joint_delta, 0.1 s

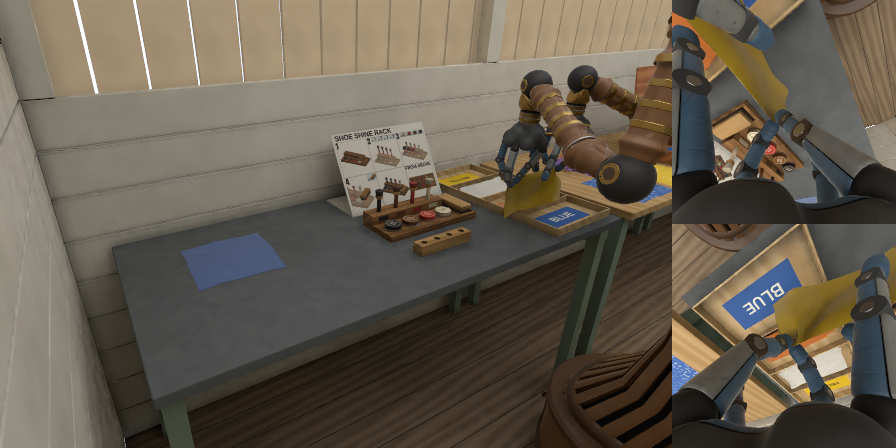R joints 35 16 -83 115 16 -114 39, 458 32 185, 5 1 -100, 96 27 5, 0, tips 0 3 175, 123 0 175, 1 22 175, -123 0 175. L joints -75 -20 62 127 19 -113 36, 457 240 184, 4 0 -100, -97 -22 -4, 0, tips 0 -4 177, 128 0 172, 0 -24 175, -35 0 179. Torso joints 572. Base. Camera -379 1366 640, 79 -45 -42, -50 -86 -1

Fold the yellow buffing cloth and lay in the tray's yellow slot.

R575489454511474512461500t500502498i506500495m499496498r494500495 L494519483495472513534501t500496498i501500499m500506497r499500500 B500500500
